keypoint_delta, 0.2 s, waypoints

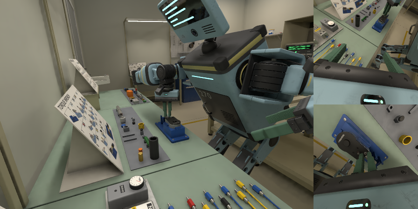R 39 277 757, 0 100 1, -97 -1 25, 11. L 254 173 352, -57 58 59, 72 0 69, 110. Base. Camera 368, -2 28 96, 100 6 0

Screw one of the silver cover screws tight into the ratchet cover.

R498499500501500508499500492 L500499500500501500501503499 B500500500
